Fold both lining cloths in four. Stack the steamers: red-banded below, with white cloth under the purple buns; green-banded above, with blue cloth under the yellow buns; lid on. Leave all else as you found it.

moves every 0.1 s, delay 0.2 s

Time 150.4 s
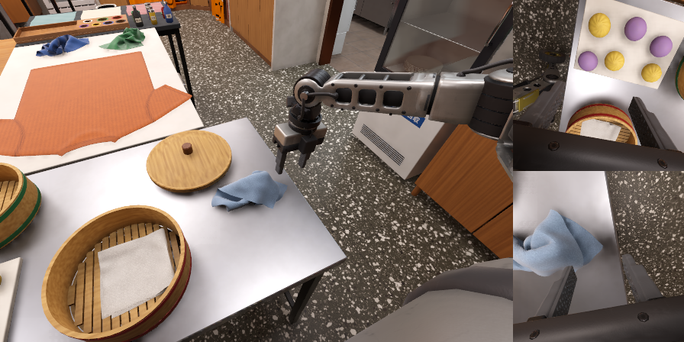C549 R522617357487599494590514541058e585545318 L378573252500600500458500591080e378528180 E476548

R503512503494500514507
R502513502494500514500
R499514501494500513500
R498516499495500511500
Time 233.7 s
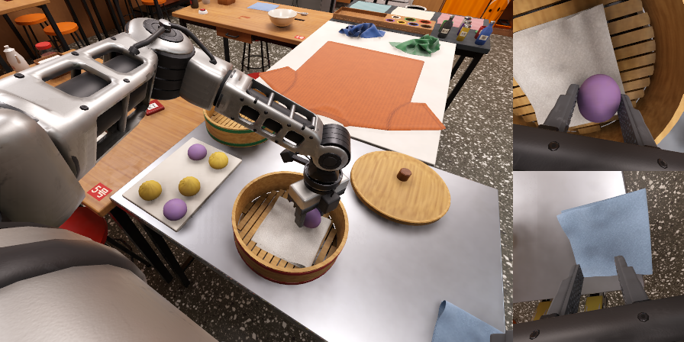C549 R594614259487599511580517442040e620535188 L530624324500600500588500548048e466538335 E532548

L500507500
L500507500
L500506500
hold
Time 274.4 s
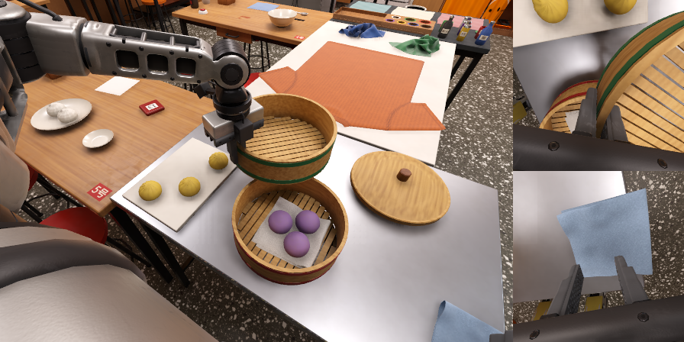C549 R594615259486599510580517442040e620535188 L489600347501600501584499555007e421529329 E532548

L498499488501512499500
L499499488501512499500
L499500488500512499500e497498499
L499500489500512499500e498498499
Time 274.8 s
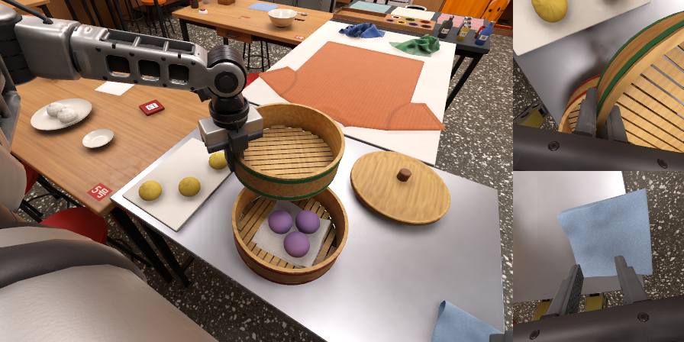C549 R594615259486599511580517442040e620535188 L488600341501600501592499539007e419529328 E532548

L499499490500512499500e497499499
L499499489500511499500e497500498
L499499489500511498500e497500498
L499500490500512498500
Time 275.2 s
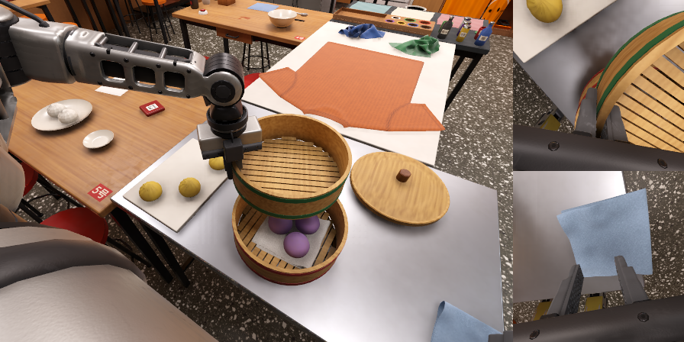C549 R594615259486599511580517442040e620535189 L488601336501600500598499521007e418530327 E532548

L499500491500512499500
L500501491500512499500
L501502491500512499500
L501505492500511499500
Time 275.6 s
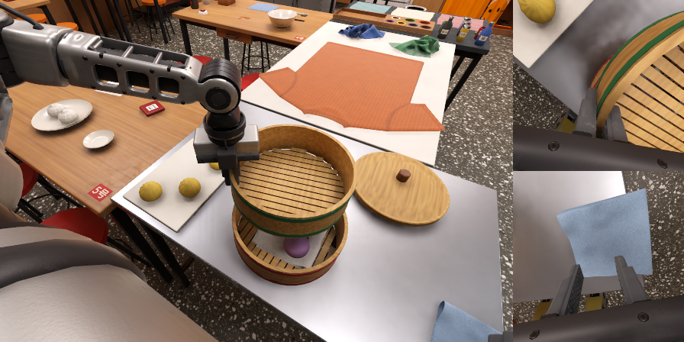C549 R594615259487599511580517442040e620535189 L487601332501600500600499503007e417530326 E532548

L502507493500510499500
L502507495500508498500
L502505496500506498500
L501502498
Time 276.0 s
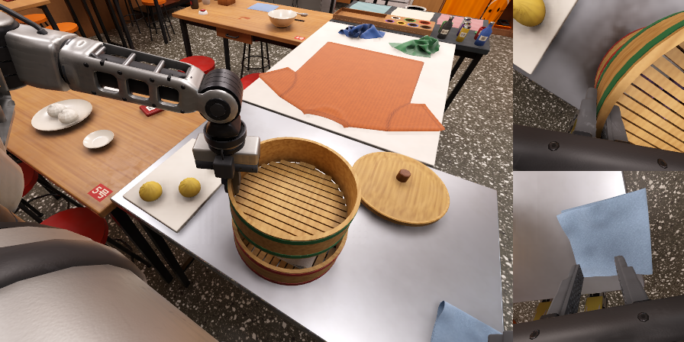C549 R594615259486599511580517442040e620535189 L487604329501600500599499486007e417531327 E532548

L501500499
hold
hold
L500500500
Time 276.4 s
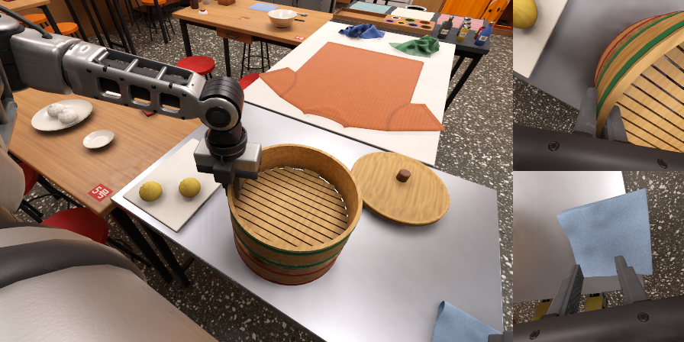C549 R594615259486599511580517442040e620535189 L488605328501600500598499481007e417531327 E532548

L500501500
L501502500
L501503500
L501503500
L500503500
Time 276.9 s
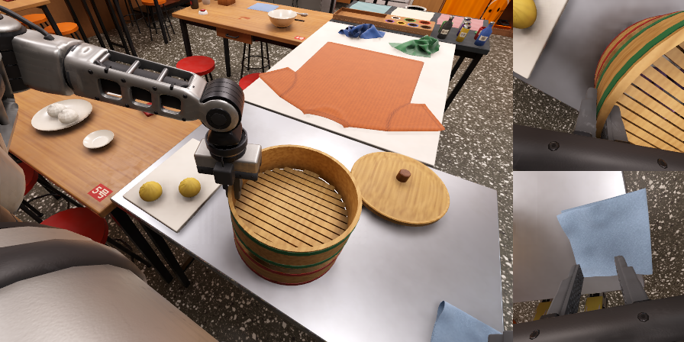C549 R594615259487599511580517442040e620535189 L488606328501600500598499481007e418532327 E532548

L500503500
L500504500
L500504500
L500503500
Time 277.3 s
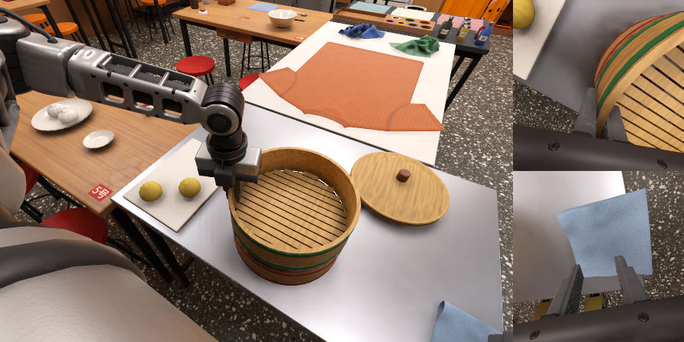C549 R594615259486599511580517442040e620535189 L488608328501600500598499481007e418532327 E532548

L501503500
L501504500
L500504500
L500504500
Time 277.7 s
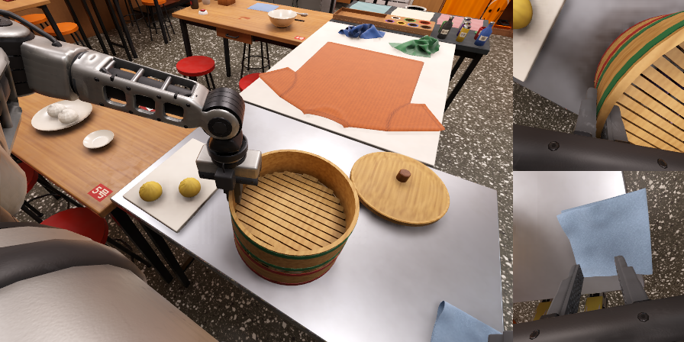C549 R594615259487599511580517442040e620535189 L488610328501600500598499481007e418533327 E532548

L501504499
L501506499
L500499500
hold
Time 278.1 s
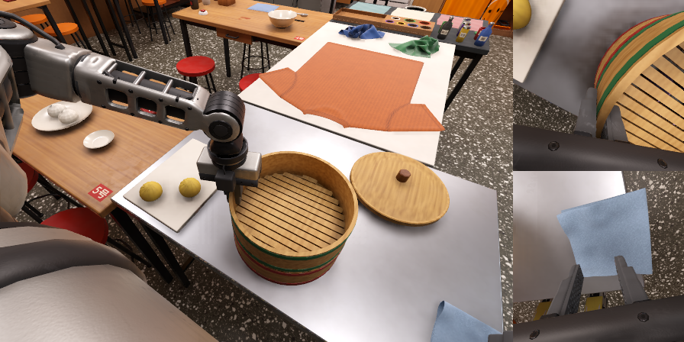C549 R594615259487599511580517442040e620535189 L488611328501600500598499481007e419534328 E532548

hold
hold
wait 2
L501500499500501500525
hold
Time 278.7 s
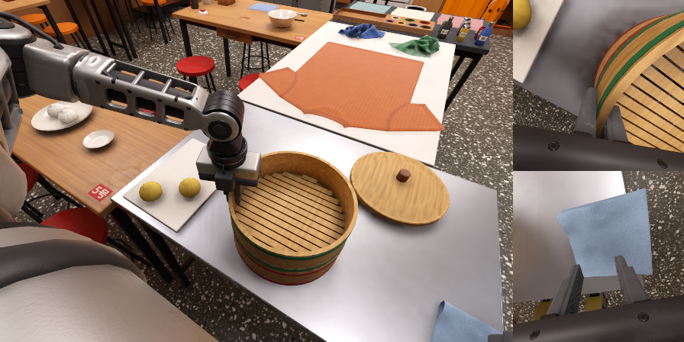C549 R594615259486599511580517442040e620535189 L488611328501600500598499481007e418533327 E532548

hold
hold
hold
hold
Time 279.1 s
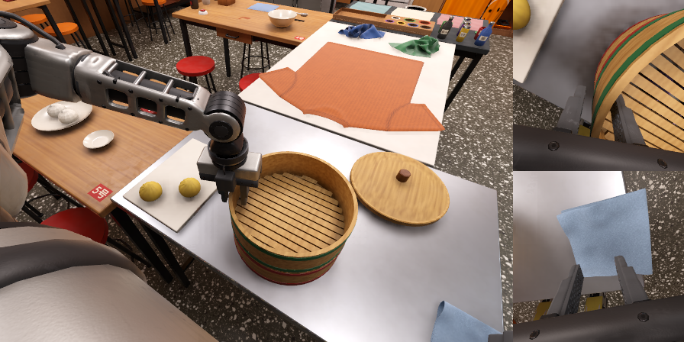C549 R594615259486599511580517442040e620535189 L488611328501600500598499480032e419533328 E532548

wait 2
L500494500
L500488500
L500481500
L500477500500500501500
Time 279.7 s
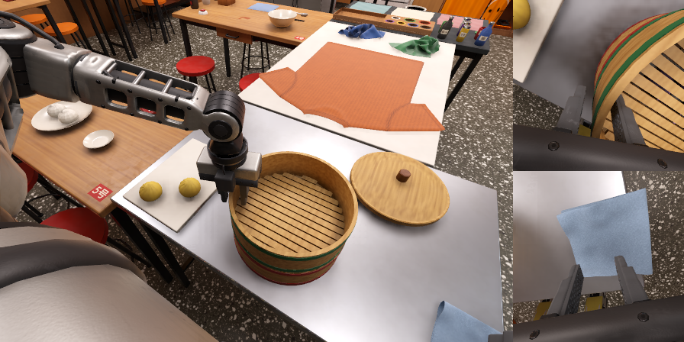C549 R594615259486599511580517442040e620535189 L488610328501600500598499480032e418533327 E532548

L500475500
L500476500499500501500
L500477500
L499478501500499501507
